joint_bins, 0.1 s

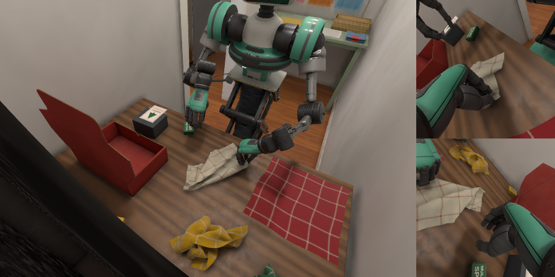R joints 34 15 -33 118 15 -97 26, 484 -49 132, 0 0 -100, 97 26 0, 31, tips 15 24 125, 21 69 125, 4 69 126, -13 70 121, -28 72 109. L joints 36 24 -15 85 68 -101 -75, 490 176 44, 1 0 -100, 12 99 0, 0, tips 15 -37 126, 22 -50 125, 4 -51 127, -12 -47 122, -28 -49 109. Torso joints 259. Base. Camera 1049 300 694, -62 -34 -70, -51 86 4

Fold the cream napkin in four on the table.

126 127 124 129 123 129 132 80 128 128 128 128 128 128 128 128 128 128 128 128 128 128 128 126 130 131 131 129 129 130 0 128 128 128 128 128 128 128 128 128 128 128 128 128 128 128 128 128 128 128
